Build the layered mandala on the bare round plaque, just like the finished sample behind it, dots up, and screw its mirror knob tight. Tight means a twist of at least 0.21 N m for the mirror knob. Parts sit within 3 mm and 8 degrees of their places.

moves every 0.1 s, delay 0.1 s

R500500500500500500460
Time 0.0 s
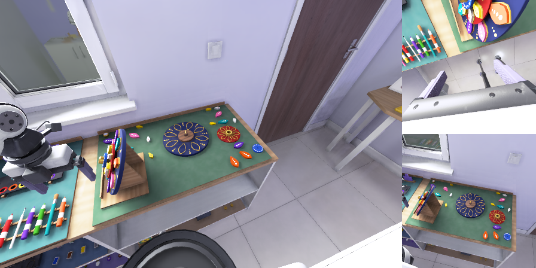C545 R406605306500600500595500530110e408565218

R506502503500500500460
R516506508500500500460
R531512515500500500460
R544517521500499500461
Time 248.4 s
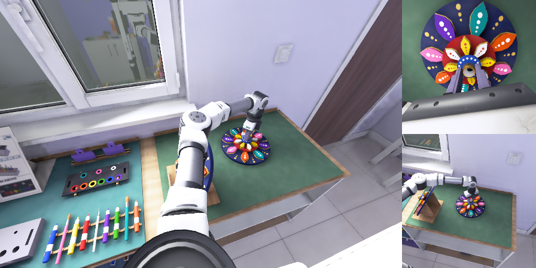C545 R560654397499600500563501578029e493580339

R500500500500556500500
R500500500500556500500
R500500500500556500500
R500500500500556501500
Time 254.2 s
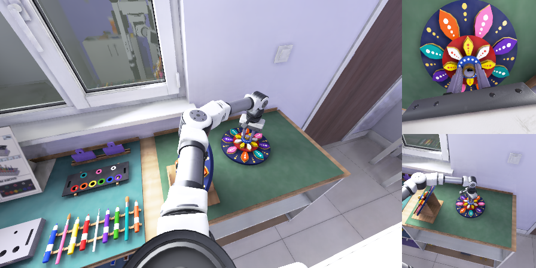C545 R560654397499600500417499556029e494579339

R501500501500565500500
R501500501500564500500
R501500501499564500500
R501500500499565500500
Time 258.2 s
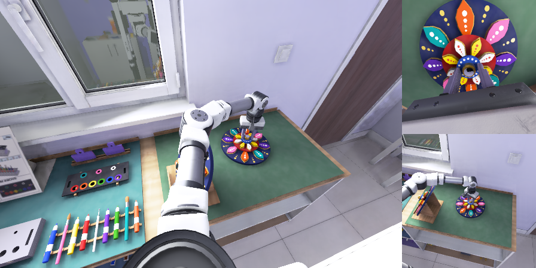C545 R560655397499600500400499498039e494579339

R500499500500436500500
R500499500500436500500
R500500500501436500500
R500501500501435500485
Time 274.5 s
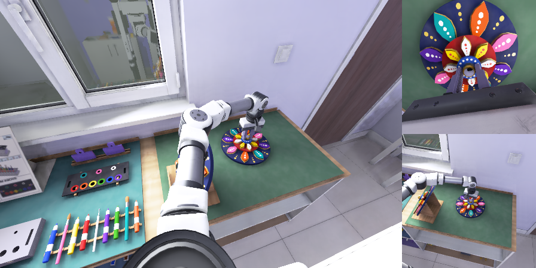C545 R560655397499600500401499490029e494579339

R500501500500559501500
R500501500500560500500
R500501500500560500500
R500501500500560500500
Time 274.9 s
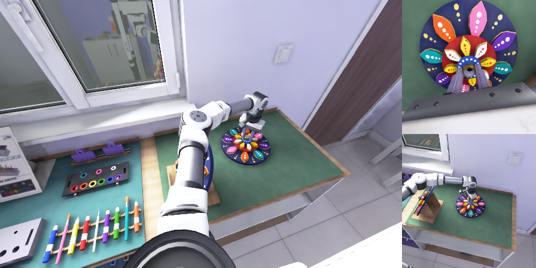C545 R560655397499600500425499566029e494579339

R500501500500559500500
R501501500500560500500
R501501500500560501500
R500501500499560501500
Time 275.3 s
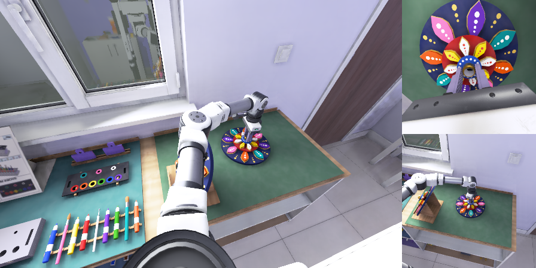C545 R560655397499600500497500600029e493580339

R500501500499560500500
R500501500499560500500
R500501500499559500500
R500501499499559501500
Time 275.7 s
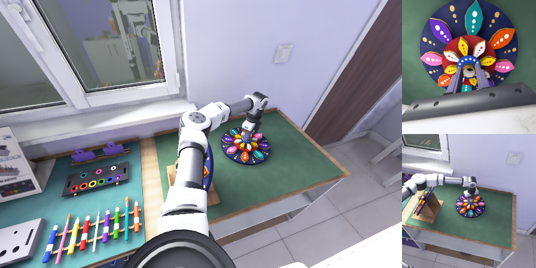C545 R560655397499600500571501570029e493581339

R500501499499560501500
R500501499499560501500
R500500500499558500500
R500500500500546500500
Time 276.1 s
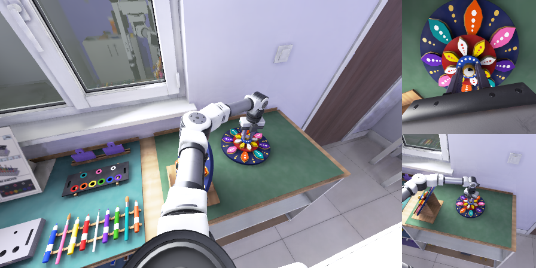C545 R560655397498600500600502497030e494581339

R500500501500531500500
R500500500500522500500
R500500500500497500500
hold
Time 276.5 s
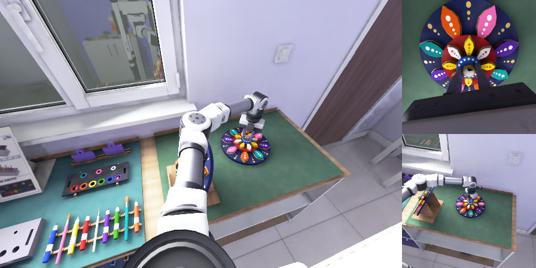C545 R560655397499600500590501457029e493582339

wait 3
R500500500500499500514
R500500500500499500511
hold
hold
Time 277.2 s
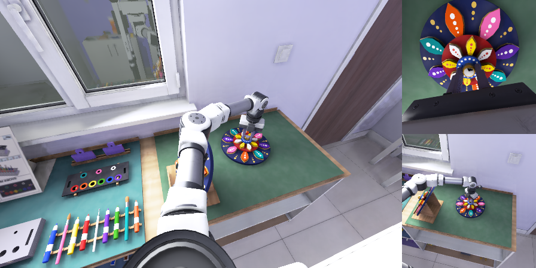C545 R560655397499600500595501468029e493582339

hold
hold
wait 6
R500500500500497500500
R500500500500478500500
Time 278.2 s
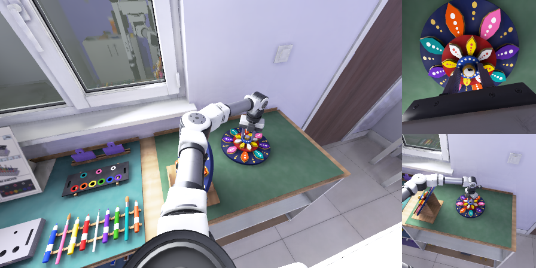C545 R560655397499600500595501468040e493582339

R500500500500458500500
R500500500500446500500
R500500500501443500500
R500500500501443500500
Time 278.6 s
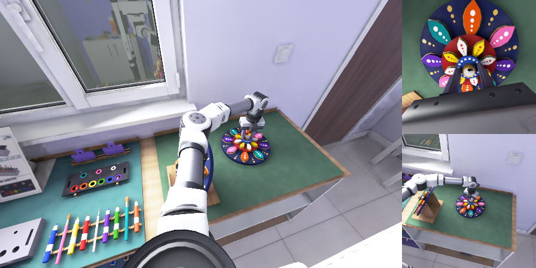C545 R560655397499600500599501514040e493581339

R500500500500443500478
R500499500500443499500
R500499500500446500500
R500500500500465500500
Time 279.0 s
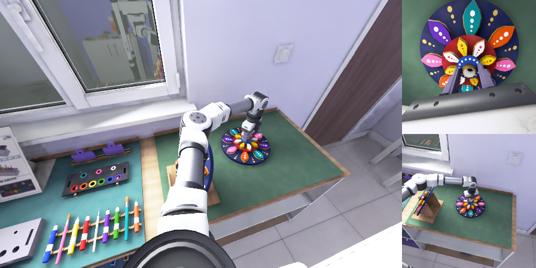C545 R560655397499600500560501580040e494581339

R501500499500485500500
hold
R500501500
hold
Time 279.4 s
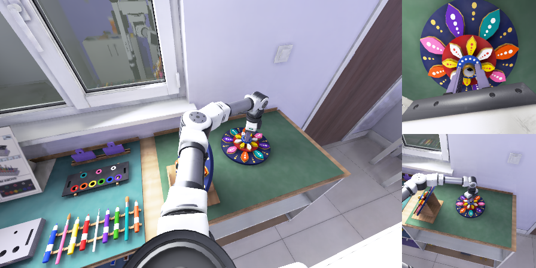C545 R560655397499600500532501595029e494580338

hold
hold
R500501500500520500500
R500501500500541500500
R500500500500553500500
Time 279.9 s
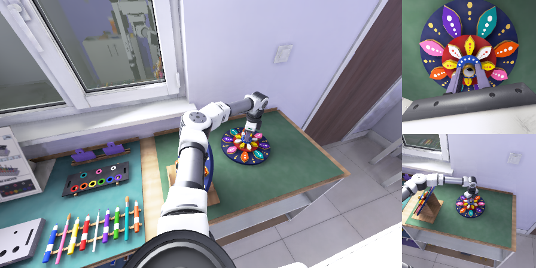C545 R560655397499600500546501589029e494581339

R500500500500554500500
R500500499500554500500
R500500500500551500500
R500500500499534500500
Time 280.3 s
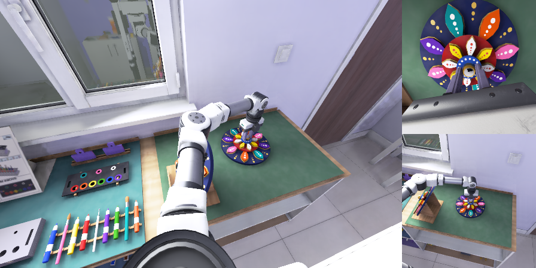C545 R560655397499600500594501535030e493581339

R500500500500515500500
hold
hold
R500500500500501501521
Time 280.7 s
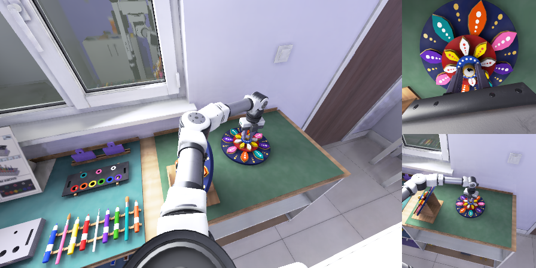C545 R560655397499600500599501516029e493581338

hold
hold
hold
hold
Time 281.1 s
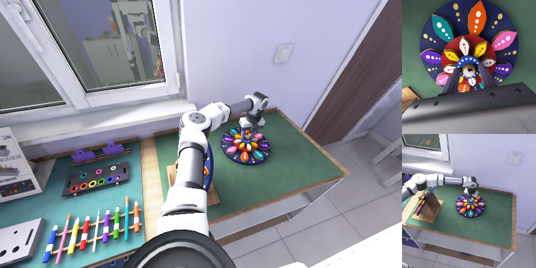C545 R560655397499600500599501515050e493581339

R500500500
R500498500
R500490500
R500479500
R500464500500500499500
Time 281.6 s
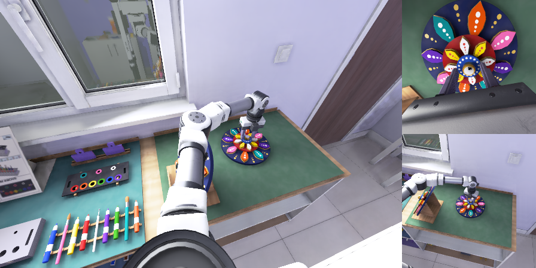C545 R560653397498600500599502515050e493581338

R501453499
R501445500
R501446499
R500455499499500500500
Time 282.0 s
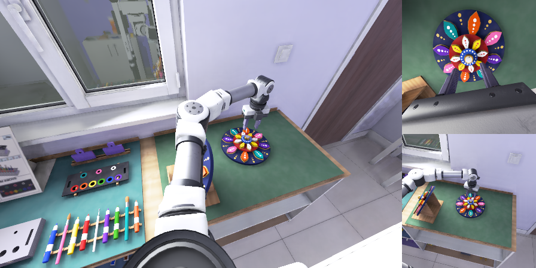C545 R560634397499600500599501515050e492572338

R500468499
R500483500
hold
hold
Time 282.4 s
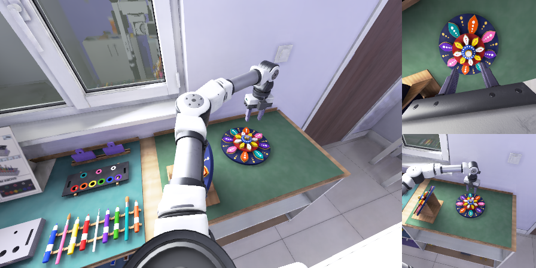C545 R560622397499600500599501515050e492565338

hold
hold
hold
hold
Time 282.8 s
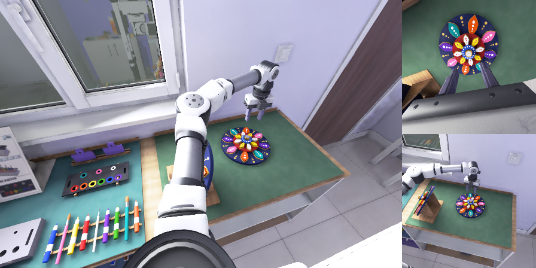C545 R560622397499600500599501515050e493565338

hold
hold
hold
hold
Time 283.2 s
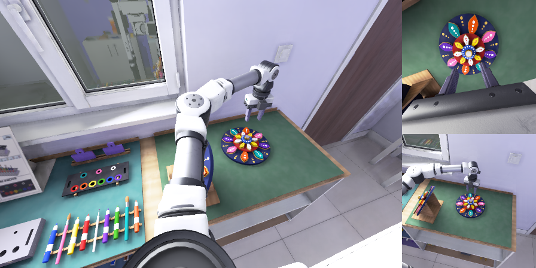C545 R560622397499600500599501515050e493565338

done
